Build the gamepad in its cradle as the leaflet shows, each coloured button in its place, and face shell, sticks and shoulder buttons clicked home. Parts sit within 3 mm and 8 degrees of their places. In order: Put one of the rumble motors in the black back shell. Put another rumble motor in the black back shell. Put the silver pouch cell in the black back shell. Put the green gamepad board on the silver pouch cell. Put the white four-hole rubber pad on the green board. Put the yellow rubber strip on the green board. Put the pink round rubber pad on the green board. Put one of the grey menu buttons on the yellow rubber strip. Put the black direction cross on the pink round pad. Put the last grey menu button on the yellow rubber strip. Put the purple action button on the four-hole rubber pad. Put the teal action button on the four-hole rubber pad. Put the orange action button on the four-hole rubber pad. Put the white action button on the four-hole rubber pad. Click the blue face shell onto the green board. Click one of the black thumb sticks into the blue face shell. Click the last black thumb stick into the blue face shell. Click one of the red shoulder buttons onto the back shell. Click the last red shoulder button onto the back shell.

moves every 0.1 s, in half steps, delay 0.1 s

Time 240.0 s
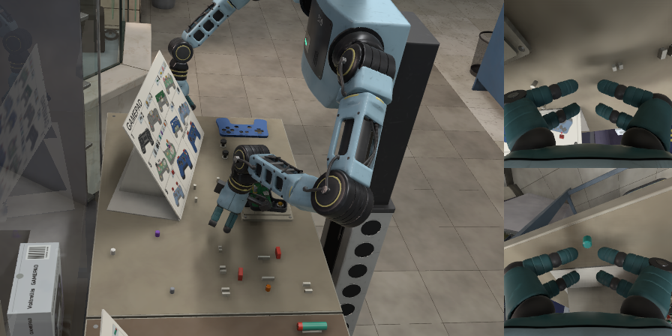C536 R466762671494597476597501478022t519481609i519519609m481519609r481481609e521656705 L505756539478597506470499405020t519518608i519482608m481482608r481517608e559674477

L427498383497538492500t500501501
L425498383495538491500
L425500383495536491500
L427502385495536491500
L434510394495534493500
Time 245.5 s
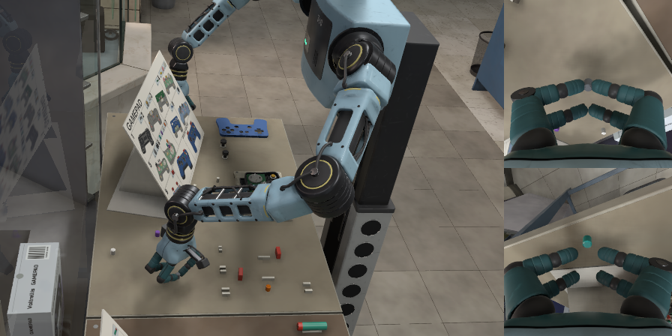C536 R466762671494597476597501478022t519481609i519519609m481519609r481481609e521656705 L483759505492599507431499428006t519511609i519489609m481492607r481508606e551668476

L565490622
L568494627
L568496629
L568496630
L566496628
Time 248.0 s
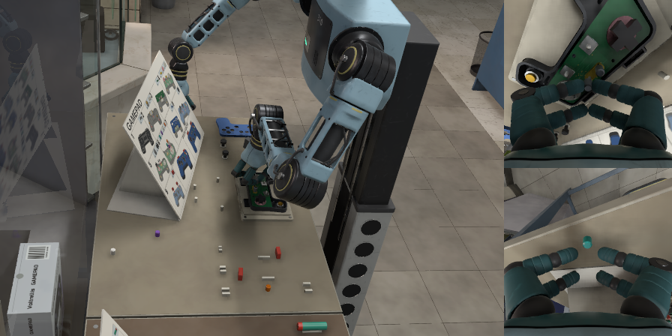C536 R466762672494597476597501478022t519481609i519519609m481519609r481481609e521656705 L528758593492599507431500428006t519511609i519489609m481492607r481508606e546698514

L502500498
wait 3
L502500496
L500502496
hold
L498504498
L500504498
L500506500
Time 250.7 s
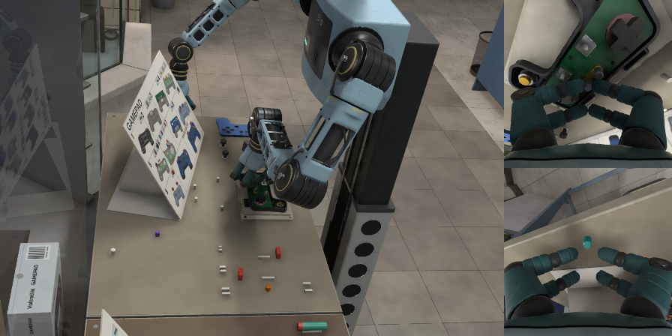C536 R466762671494597476597501478022t519481609i519519609m481519609r481481609e521656705 L527760593492599507431500428006t519511609i519489609m481492607r481508606e547698514

hold
L502504498
L502504498t500498499i500503499
L502504498t500499500i500501500
Lt500501500i500499500m500499500r500501500
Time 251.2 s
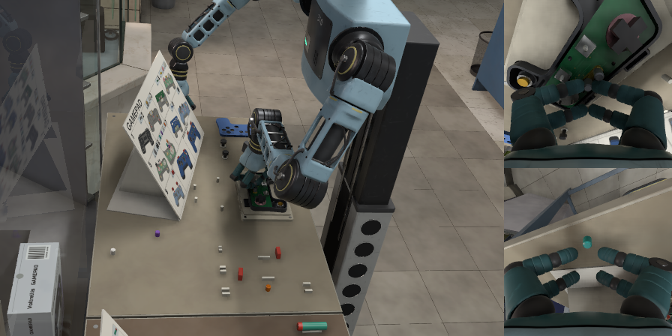C536 R466762671494597476597501478022t519481609i519519609m481519609r481481609e521656705 L527761593492599507431500428006t519511609i519489609m481492607r481508606e547698514

Lt500503500i500497500m500497500r500503500
Lt500504499i500496499m500496500r500504500
Lt500503500
Lt500502500i500499500
Lm500497501r500503501
Lm500497502r500503502
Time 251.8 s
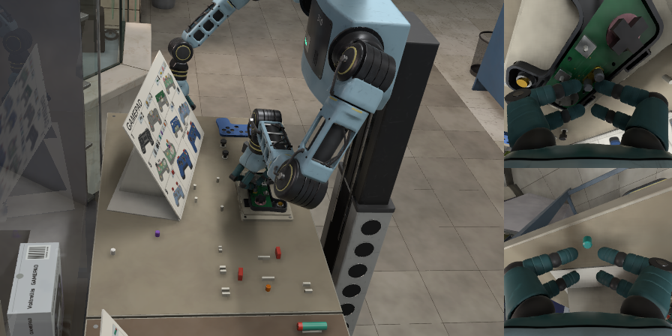C536 R466762671494597476597501478022t519481609i519519609m481519609r481481609e521656705 L527761593492599507431500428014t519515609i519485609m481487607r481513607e547698514

L500494498m500497502
L500488498i500499500
L502478498r500501501
L502472498
L502474498
L500480498
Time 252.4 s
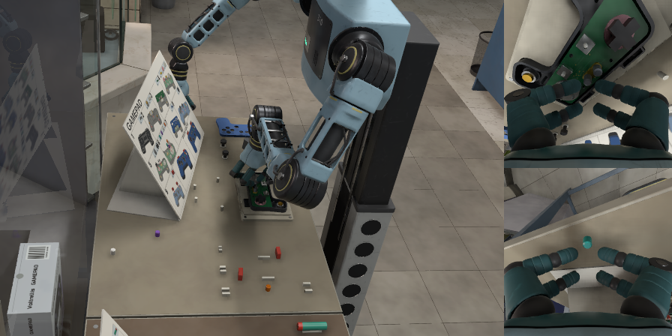C536 R466762671494597476597501478022t519481609i519519609m481519609r481481609e521656705 L527757593492599507431500428015t519515609i519484609m481485609r481515609e546697514

L495488493500502500500
L490494485500506500500
L480498467502510502500
L472498448502516502500t500504500i500497500m500496500r500504500
L468498428504520502500
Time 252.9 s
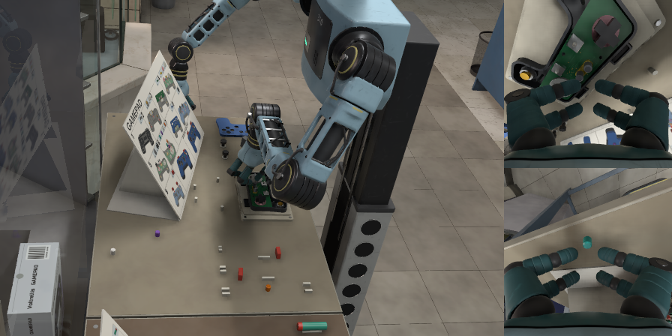C536 R466762672494597476597501478022t519481609i519519609m481519609r481481609e521656705 L524756589492599508427500431016t519516609i519484609m481485609r481516609e545695510

L468498412504522502500
L469498400504522504500
L472500392504524502500
L474498388504524502500
L476498389504524502500
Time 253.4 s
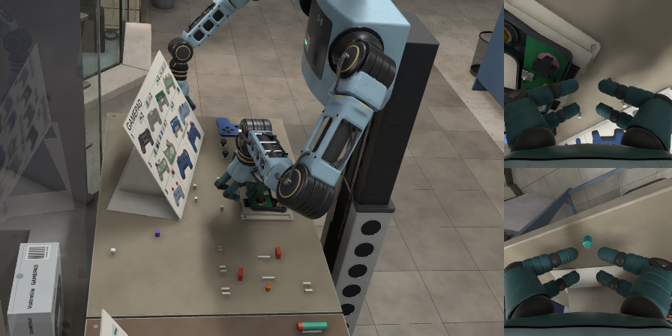C536 R466762671494597476597501478022t519481609i519519609m481519609r481481609e521656705 L518756569492599512417500444022t519519609i519481609m481481609r481519609e547685492

L474498388504524502500
L470498392504524502500
L463500397504524502500
L456500406504524502500
L449498420504524502500
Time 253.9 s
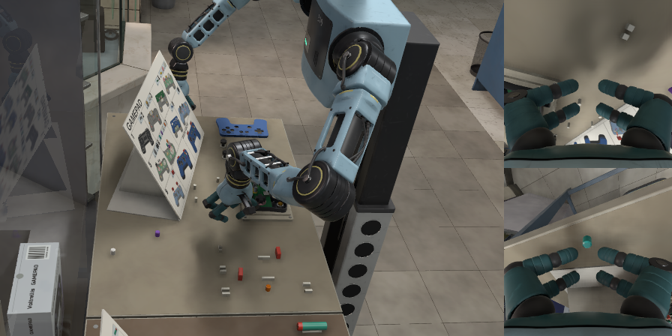C536 R466762671494597476597501478022t519481609i519519609m481519609r481481609e521656705 L511756548493598516408500460022t519519609i519481609m481481609r481519609e552672478

L439498431504524502500
L425498447506522503500
L414498464506524503500
L395498488504524502500
L380500509504524502500
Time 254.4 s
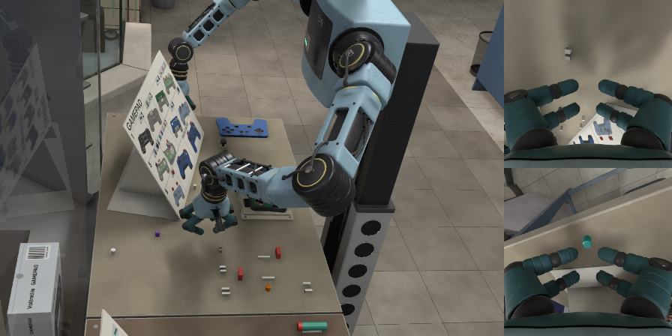C536 R466762671494597476597501478022t519481609i519519609m481519609r481481609e521656705 L495756537495598521403500476022t519519609i519481609m481481609r481519609e547669478

L374508530504522500500
L376516542504518500500
L399524543502514502500
L425528536502510502500
L457526521
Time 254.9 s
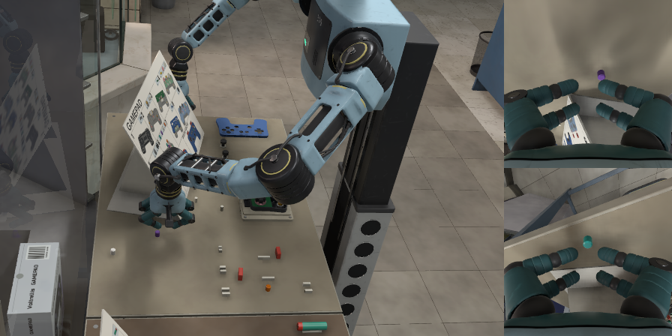C536 R466762671494597476597501478022t519481609i519519609m481519609r481481609e521656705 L471760544498597524401501489022t519519609i519481609m481481609r481519609e531675493

L481520510
L496512502
hold
hold
hold
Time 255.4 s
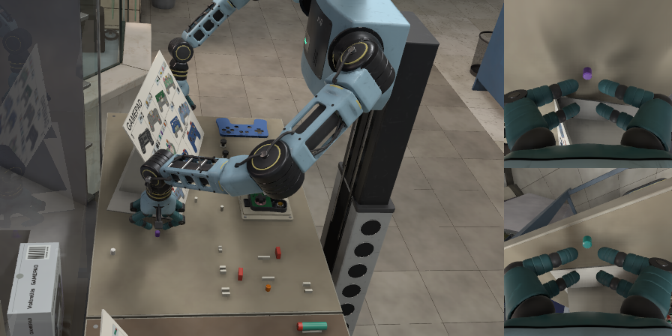C536 R466762671494597476597501478022t519481609i519519609m481519609r481481609e521656705 L469762546498597524401500490022t519519609i519481609m481481609r481519609e529676496

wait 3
L502504498
L502510498
L504514498
L504516496
L504516498500500502500
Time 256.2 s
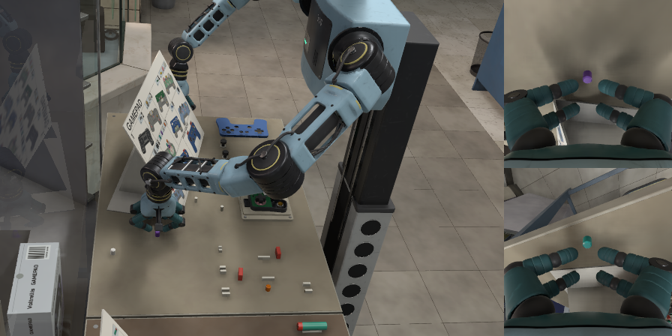C536 R466762671494597476597501478022t519481609i519519609m481519609r481481609e521656705 L469764545498597524401500490022t519519609i519481609m481481609r481519609e529677497

L502514498
L502510498
L502506498
hold
hold
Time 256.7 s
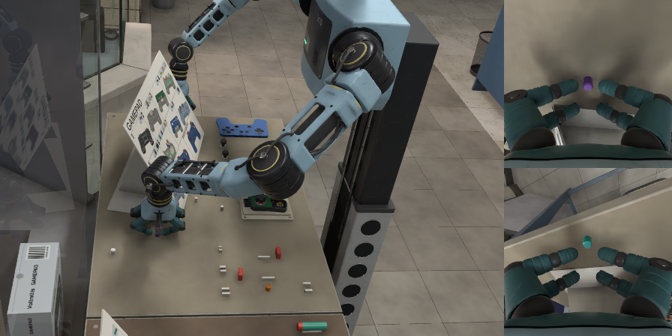C536 R466762671494597476597501478022t519481609i519519609m481519609r481481609e521656705 L469767545497597524401500490022t519519609i519481609m481481609r481519609e530678498

hold
Lt500495500i500505500m500505500r500495500
hold
Lt500495500i500505500r500495500
Lt500495500i500505500m500505500r500495500
Lt500495500i500504500m500504500r500495500
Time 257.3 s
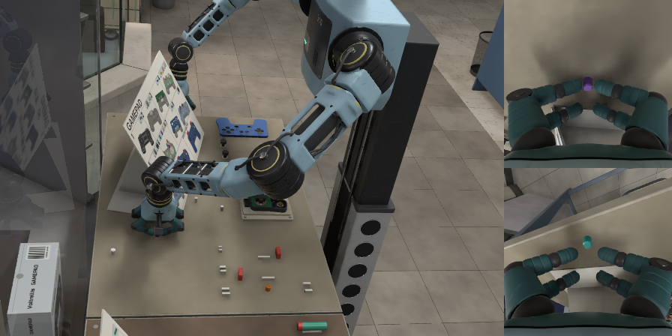C536 R466762671494597476597501478022t519481609i519519609m481519609r481481609e521656705 L469767545497597524401499490012t519514609i519486609m481486609r481514609e530678498

Lt500499499i500502499m500502499r500498499
Lt500499498i500504497m500502498r500498498
Lm500502498
Lt500497499i500505498m500503499r500497499
hold
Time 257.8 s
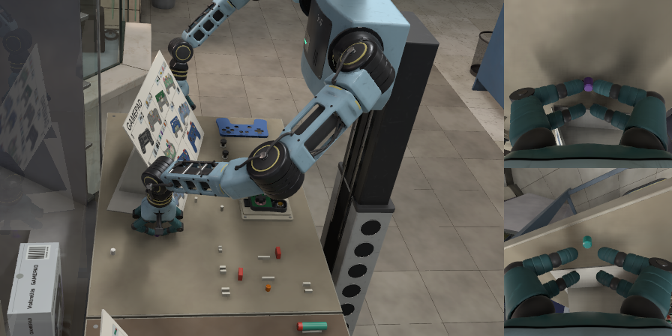C536 R466762671494597476597501478022t519481609i519519609m481519609r481481609e521656705 L469767545497597524401499490008t519512608i519488608m481490607r481510607e530678498

hold
hold
Li500504497
hold
hold
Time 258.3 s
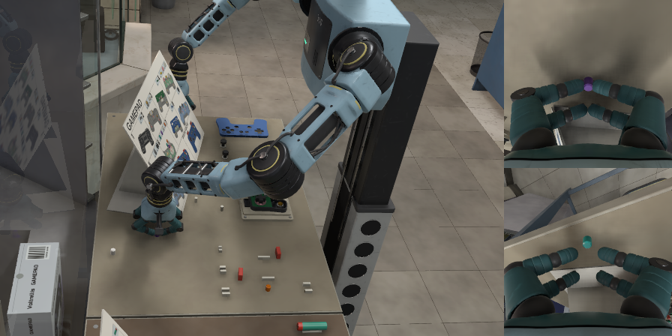C536 R466762671494597476597501478022t519481609i519519609m481519609r481481609e521656705 L469767545497597524401499490008t519512609i519488609m481492607r481508607e530678498

hold
L502494498
L502490498
L504482498
L521470494
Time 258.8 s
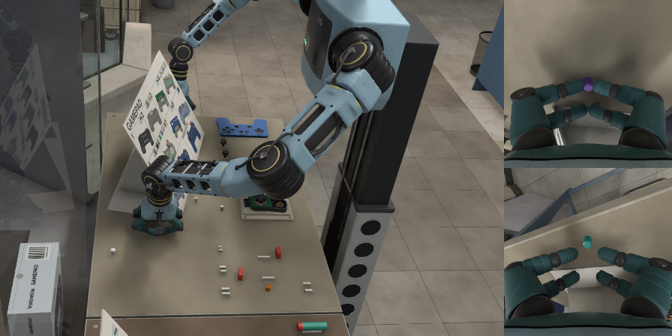C536 R466762671494597476597501478022t519481609i519519609m481519609r481481609e521656705 L469766545497597524401499490007t519512609i519488609m481492607r481508607e530678497

L542456487
L575450476e544466429
L606450470
L630462473
L641476482
